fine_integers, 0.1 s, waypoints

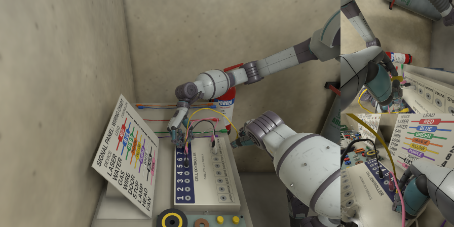R 684 -41 54, -34 46 -82, 78 62 3, 1, tips 23 43 133, 27 71 136, 9 56 79. L 498 62 167, 50 -40 -77, 63 78 0, 1, tips 24 -43 133, 27 -72 136, 9 -56 78. Base. Camera 703 747 761, 5 -83 -56, -100 -4 -3
68444,-4149,5350,-11137,-23265,-3863,54,2321,4272,13274,2723,7138,13577,877,5594,7859,49781,6175,16743,8249,23271,-2922,51,2351,-4293,13287,2683,-7184,13590,880,-5584,7773,0,0,0

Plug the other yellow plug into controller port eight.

68445,-4159,5041,-11130,-23244,-3835,52,2534,5175,12874,2845,6435,13078,877,5526,8415,49910,6123,16805,8248,23272,-2925,43,2530,-5139,12905,2808,-6327,13107,877,-5587,7762,-4,30,8
